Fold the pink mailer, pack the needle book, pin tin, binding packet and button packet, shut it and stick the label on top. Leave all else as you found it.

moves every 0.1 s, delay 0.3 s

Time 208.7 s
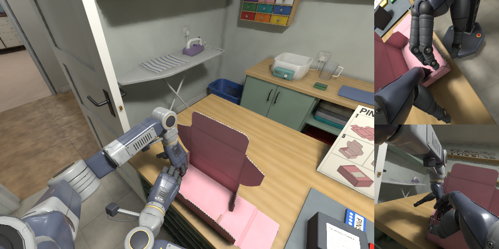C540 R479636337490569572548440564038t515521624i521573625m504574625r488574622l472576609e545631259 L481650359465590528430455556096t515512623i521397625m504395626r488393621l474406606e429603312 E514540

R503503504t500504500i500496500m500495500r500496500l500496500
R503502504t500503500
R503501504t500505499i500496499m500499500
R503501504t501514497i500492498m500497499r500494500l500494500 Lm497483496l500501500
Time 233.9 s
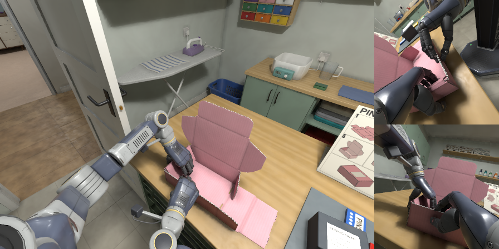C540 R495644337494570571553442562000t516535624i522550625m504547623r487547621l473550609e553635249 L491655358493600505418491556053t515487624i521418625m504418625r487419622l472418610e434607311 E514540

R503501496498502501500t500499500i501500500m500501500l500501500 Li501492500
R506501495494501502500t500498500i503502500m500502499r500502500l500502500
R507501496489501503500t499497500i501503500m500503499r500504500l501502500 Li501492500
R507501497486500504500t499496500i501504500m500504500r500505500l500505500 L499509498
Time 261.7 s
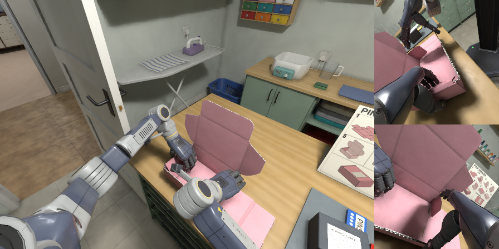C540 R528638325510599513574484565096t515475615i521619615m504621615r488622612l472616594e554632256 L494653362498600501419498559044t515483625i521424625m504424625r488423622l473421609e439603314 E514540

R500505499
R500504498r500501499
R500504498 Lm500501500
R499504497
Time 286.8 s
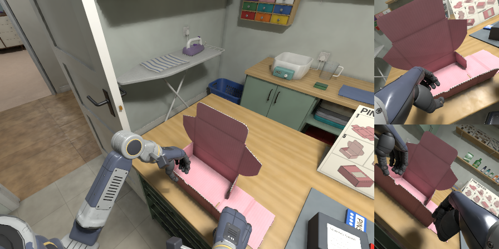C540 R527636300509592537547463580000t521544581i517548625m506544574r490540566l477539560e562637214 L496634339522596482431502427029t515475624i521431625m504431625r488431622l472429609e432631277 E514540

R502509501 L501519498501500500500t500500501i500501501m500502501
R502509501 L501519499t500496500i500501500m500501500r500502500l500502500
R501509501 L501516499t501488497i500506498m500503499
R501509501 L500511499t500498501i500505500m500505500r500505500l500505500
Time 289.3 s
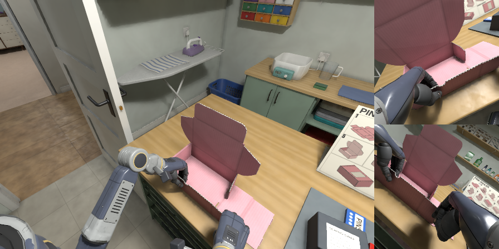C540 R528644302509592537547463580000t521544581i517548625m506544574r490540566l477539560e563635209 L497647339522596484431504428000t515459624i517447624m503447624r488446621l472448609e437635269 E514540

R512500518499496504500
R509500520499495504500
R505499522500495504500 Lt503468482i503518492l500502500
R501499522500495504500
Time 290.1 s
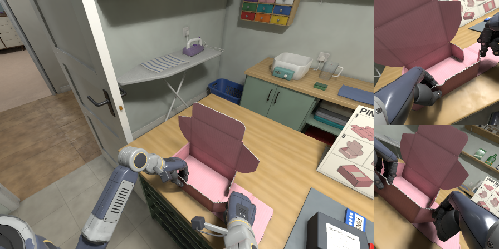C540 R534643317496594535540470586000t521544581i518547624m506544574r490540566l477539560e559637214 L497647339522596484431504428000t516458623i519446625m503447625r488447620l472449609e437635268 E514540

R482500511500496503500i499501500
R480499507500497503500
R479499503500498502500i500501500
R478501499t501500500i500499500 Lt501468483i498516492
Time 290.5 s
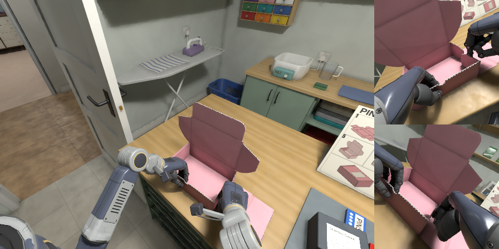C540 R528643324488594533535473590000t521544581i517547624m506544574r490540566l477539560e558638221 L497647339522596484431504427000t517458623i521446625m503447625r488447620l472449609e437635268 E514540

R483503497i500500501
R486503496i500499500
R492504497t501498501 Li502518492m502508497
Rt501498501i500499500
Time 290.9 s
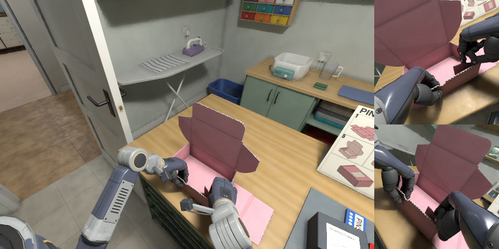C540 R520642326485593533534473590000t520546579i517548624m506544574r490540566l477539560e557638227 L497648339522596484431503428000t516459624i518447624m503447625r488447620l472450609e437635268 E514540

R500502499500500500500t501498501
R500501499 Lt500468482i498515493m500508496
R502500500t499500500 Li497513494
R506498502
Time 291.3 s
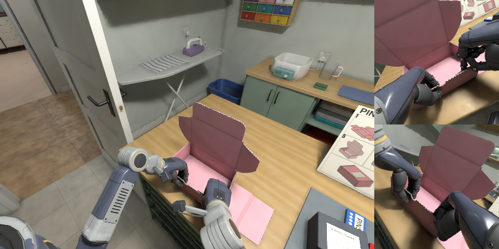C540 R517643325485593532534474590000t522544580i517548625m506544574r490540566l477539560e558638227 L497648339522596484431503427000t517459624i523447625m505447625r488447620l472450609e437635268 E514540

R513497503
R521497502t500501500 Lt499468483i497516493l501502500
R528499499
R529500491 Lt499470484i499518491m501510495r500502499l502503499
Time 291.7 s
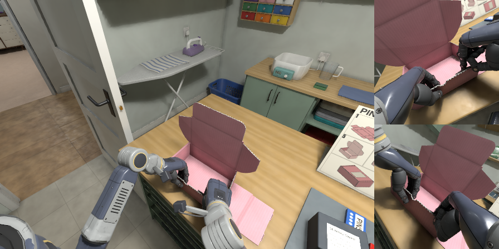C540 R519643325485593532533474591000t521543581i517549625m506544574r490540566l477539560e558638226 L497648339522596484431504427000t517458623i522446625m503447625r488447620l472449609e437635268 E514540

R527497485500499500500 Li502520490l503503499
R522494484499495499500
R517491485497491497500
R514489488496488496500
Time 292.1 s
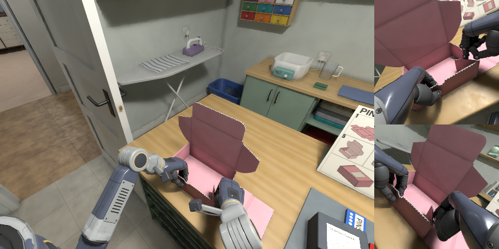C540 R530642323485593532533474591000t521544581i517548625m506544574r490540566l477539560e557637217 L497647339522596484431504428000t515458623i516446625m503447625r488447620l471449609e436635268 E514540

R513489491496486496500
R513489491497485496500
R515490488498486496500
R519493484500488496500
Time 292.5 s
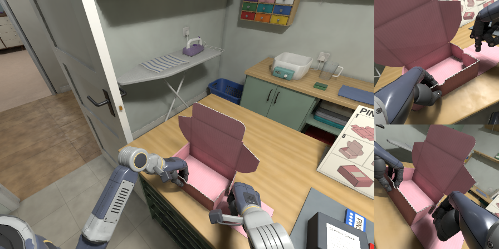C540 R537638317485595526518477596000t521544581i517548624m506544574r490540566l477539560e556637214 L497648339522596484431504428000t515458623i519446625m503447625r488447620l472449610e437635268 E514540

R522497480502489495500
R523500477503489495500
R524501476504490495500
R524502477505491495500
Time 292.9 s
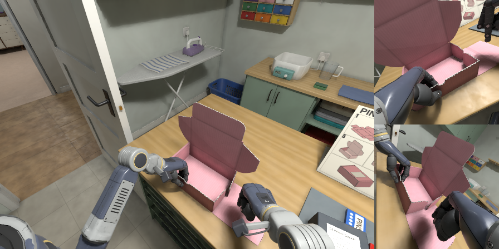C540 R546635310487597522495477597000t521544581i517548624m506544574r490540566l477539560e553636211 L497648339522596484431504428000t515458623i519446625m503447625r488447620l472449610e436635268 E514540

R524503477505492496500 Lt499470485i501519491m502509496
R524504476506494498500
R523504475508496500500
R523505476509497501500
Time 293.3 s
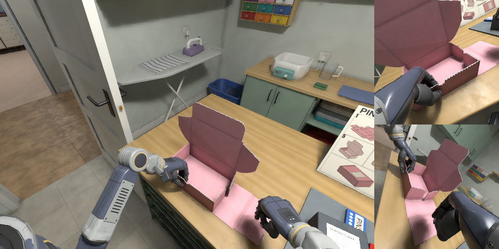C540 R556635301490596526481472594000t521544581i517548624m506544574r490540566l477539560e548632200 L497648339522596484431504428000t515458623i519446625m503447625r488447620l472449610e436635268 E514540

R521505479509498501500 Li500518492l502503498
R517503483507499500500
R512502488505499500500
R506501494 Li502521490
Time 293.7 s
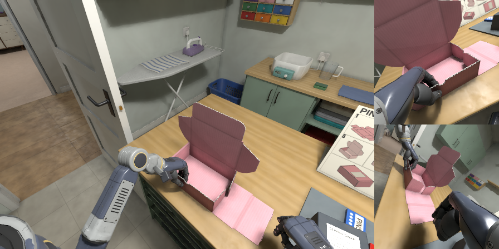C540 R568637290488591539476459588000t521544581i517548624m506544574r490540566l477539560e540627191 L497648339522596484431504428000t516458624i519446625m505446625r488447620l472449609e436635268 E514540

hold
hold
Lt499471484i500519491l503503499
hold
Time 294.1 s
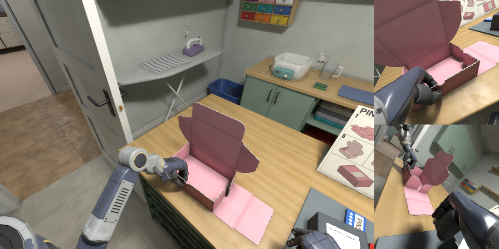C540 R571638287488589543475455586000t521544581i517548624m506544574r490540566l477539560e537626190 L497648339522596484431504428000t515458623i518446625m505446625r488447620l472449609e436635268 E514540

Li499517492
R499500500 Lt498471485i497515494
hold
R499500500 Lt498471485i499518492
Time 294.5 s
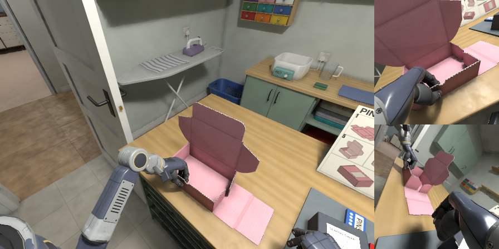C540 R571638287487590543475455586000t521544581i517548624m506544574r490540566l477539560e538626190 L497648339522596484431504427000t516458623i521446625m505446625r488447620l473449609e437635268 E514540

hold
hold
Li498516492
Rt500500502i500503501m500500501
Rt499498518i499517504m500501512r500499505l500500501
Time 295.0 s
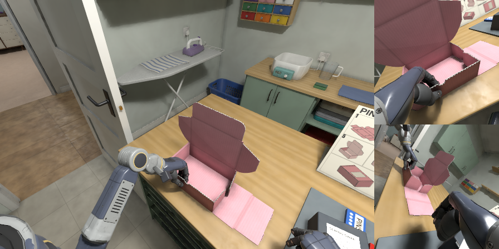C540 R571638287487590543475455586000t521544581i517548625m506544574r490540566l477539560e538626190 L497648339522596484431504427000t516458623i522446625m505446625r488447620l473449609e437635268 E514540

Rt497481538i500537504m499512533r499503526l501498514
Rt495458541i502546501m498541547r498529551l499510538
Rt495448525i504541496m498554538r498557549l496543546
Rt497463507i504526495m499545518r499558529l493562529
R500500499t499481498m500524502r499541505l495554505
Rt500492498m500513499l499524495
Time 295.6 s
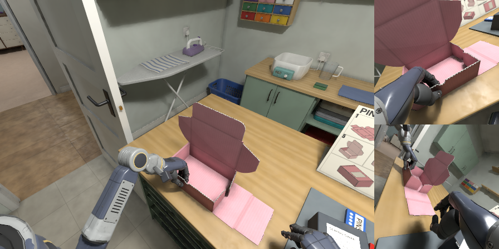C540 R571638287487590543475456586062t516508626i518593628m504577623r488564617l476548598e538626190 L497648339522596484431504428000t516458623i522446625m505446625r488447620l473449609e437635268 E514540

Rr500509498l501509496 Lt498472485l503504498
hold
L500504498
Rl500502499 L500501498
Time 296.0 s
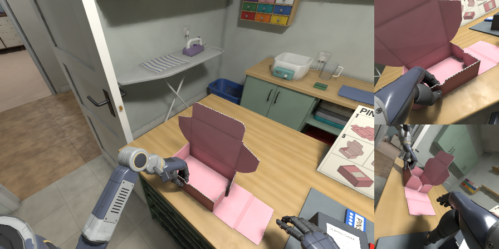C540 R571638287487590543475455586096t515489623i521603625m504603625r487604622l472599605e538625190 L497648339522596484431504428000t516458623i522446625m505446625r488447620l473449609e437635268 E514540

Rl499502499 L500498499498499499500
L498495501497499496500
L496492502496500494500
L496492502495500494500
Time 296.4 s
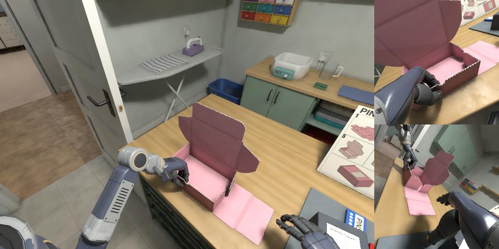C540 R571638287487590543475456586096t515488623i521603625m504606625r488607621l472603603e537625190 L497647339522596483431503428000t516458623i522446625m505446625r488447620l473449609e436635268 E514540

L496493503494500493500
L495493503494500493500t498472486i497517492l501501499
L494494503494499493500
L495494503494499493500t499472486i498519492
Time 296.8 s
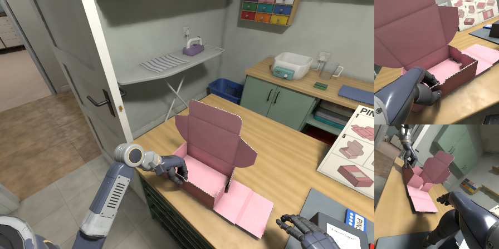C540 R571638287487590543475456586096t515487623i521604625m504606625r488607621l472604602e537625190 L496644340531592476432504427000t516458623i522445625m505447625r488448620l474451608e434633271 E514540

L495494503494500493500i502523489m500510495l501500500
L495494504495500493500i500522490l499499500
L495495503495500494500i495514493m500509495l499500500
L496496502496500495500t501471485i498517492
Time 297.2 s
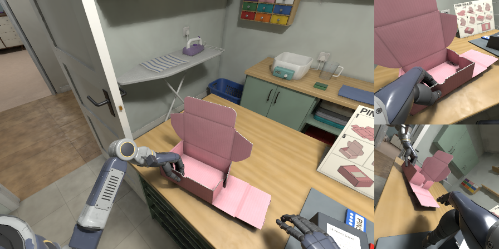C540 R571638287487590543475456586096t515487623i521604625m504606625r488607621l472604602e537625190 L494641341540586469432504426000t515458623i523444626m505447625r488448620l475451607e433632274 E514540

L498496501498500496500
L499498500499500498500
Li495514494
hold
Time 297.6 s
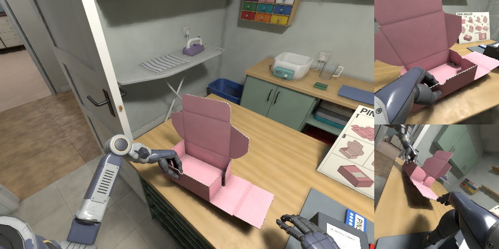C540 R571638287487590543475456586096t515487623i521604625m504606625r488607621l472604602e537625189 L492639343547580463433505426000t515458624i525446625m505447625r488448620l473450608e432632275 E514540

hold
R498504501502499500500t500502500i501500500m500499500r500498500l500499501 L499498500499500499500t502472486i497519491
R496508504503499501500t500508502i500497501m500497500r500494500l501496502 L497498501498500497500
R494512506504499501500t500503501m500496500r500497500l500498501 L497498501497500496500
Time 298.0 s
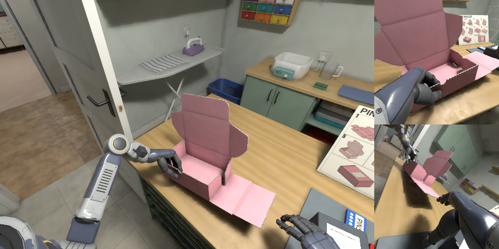C540 R571638287487590543475456586096t515487623i521604625m504606625r488607621l472604602e537625190 L492639343547580463433505426000t514458623i521445626m504447625r488447620l473449608e432631275 E514540

R491514508505499501500t500508502i500499500m500498500r500494500l500496502 L497497501497500496500i494515494m500508496r500502499l499501500
R488512510505499502500t500518503i500494502m500496501 L497496502497500496500
R486508511504499502500t500504500i500499499m500494500r500496500l500499500 L497497502497500497500
R484505512503499501500m500495500r500498500 Lt502472486i497520491l500502500
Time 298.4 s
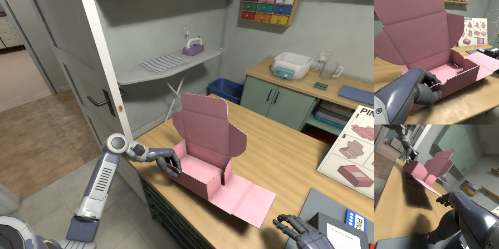C540 R569642289486587547474451583095t515492624i521601626m504603625r488603622l473599605e537624188 L491638343551576460433506426000t516459624i527446625m505447625r488447620l474449608e431631276 E514540

R483503513503500500500i500501499m500496500r500498500 Li498521490
R484501513503500500500t500501500m500499500l499502499
R485500512502499501500t500509501i500495501m500497500
R487500509t500513501i500494501m501497500
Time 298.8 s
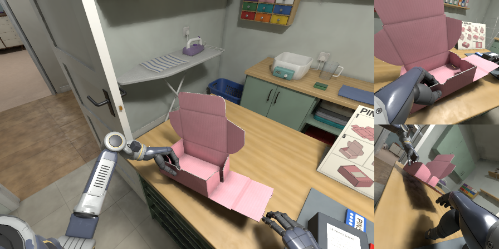C540 R562645295483584551474446580084t515499625i521598626m504597625r488598621l473595607e537623186 L490637344553573457433506426000t515458623i521445626m504447625r488448619l472450609e431630277 E514540

R489501506501499500500t500511501i500494501m501497500
R495500503t500493499i500502499m501501500
R499499500m500503500
Rm500503500
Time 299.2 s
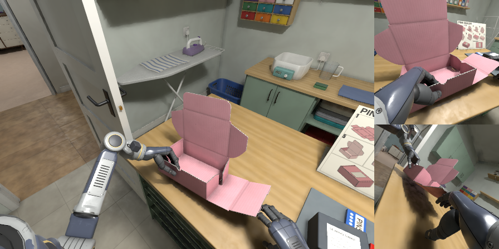C540 R555646301482583553474444579069t515509626i521592627m504594625r488597621l473594607e539624186 L490637344553573458433505426000t514458624i521445626m504447625r488448619l472451609e431630277 E514540

Lt504472486
hold
hold
R501499499t500499500
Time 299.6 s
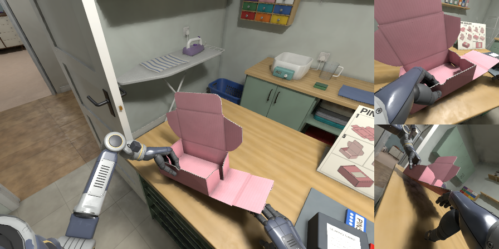C540 R555646301482583554474444578082t515499625i521596625m504596625r488597621l473594607e539624187 L490637344553573458433506426000t515458624i521445626m504447625r488448619l472451609e431630277 E514540

R502499498
hold
hold
R500500499
hold
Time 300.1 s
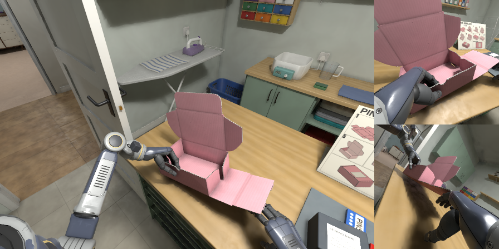C540 R555646301482583554474444578083t515497625i521596625m504596625r488597621l473594607e539624187 L490637344553573458433506426000t515458624i521445626m504447625r488448619l472451609e431630277 E514540

L500500499501500501500
R499499500 L502501498502500502500
L504502496503500504500
R499498500 L505503494505500506500
R498498500500499500500 L506504494506500507500
R497498501 L506504494506500507500
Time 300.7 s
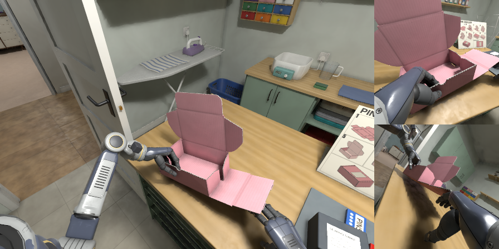C540 R555646301482583554474444578083t515497625i521596625m504596625r488597621l473594607e539624187 L491638343551576460433505426000t515458624i521445626m504447625r488448619l472451609e431631276 E514540

R498498501 L507505494506500507500
R498498501 L506505494506500507500t505472486i498521490l500501500e500502495
R498498501501499500500 L506506494506501508500
R498498500 L505506495507501508500r501502499l500499500
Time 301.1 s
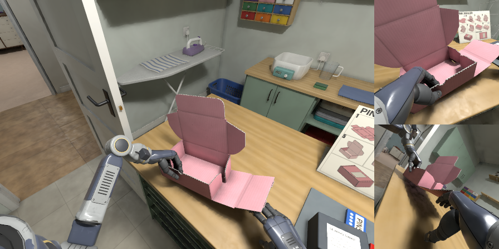C540 R554645302482583553474444578083t515497625i521596625m504596625r488597621l473594607e539624187 L493641342543584467433505426000t515458624i521446626m504447625r488448619l472451609e433632274 E514540

R498498500500499500500 L506507495507500508500
R497498501 L505507495506500508500
R498498501500499500500 L505507495506500508500
R498498501m500501499 L504508495506500507500
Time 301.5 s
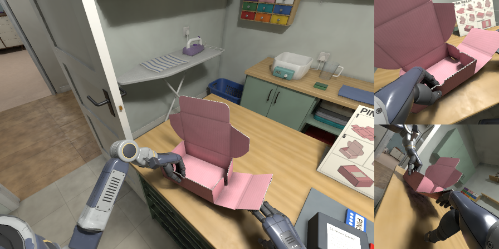C540 R553644302481582553472443578083t515497625i521596625m504596626r488597621l473594607e540625188 L496644340531592477432504427000t515458624i521446626m504447625r488448619l472450609e434633271 E514540

R498498501 L503508496504500505500
L502508498502500503500
R499499500 L501507498
hold
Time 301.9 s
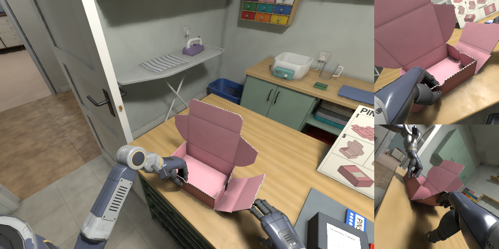C540 R552643303480582553472443577083t515497625i521596625m504596625r488597621l473594607e540625188 L497647339523596483432503427000t515458624i521446625m504447625r488449619l472450609e436635268 E514540

hold
Rm501500501
hold
hold
hold
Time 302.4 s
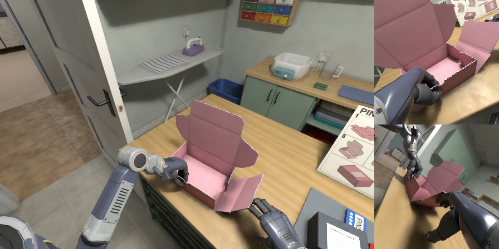C540 R552643304480582553472443577084t515497625i521596625m504596626r488597621l473594607e540625189 L497647339522596484432504427000t515458624i521446625m504447625r488449619l472450609e437635268 E514540

R499500500
hold
Li499521489r500501500
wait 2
R498497503499498499500
R496494505498497499500t500499500r500499500
R495491508498496499500t500504501i500497501m500499500
R493488510497495498500t500509501i500495501m499498500r500498500l500502499
R491487512496494498500t500516501i500493501m499496500
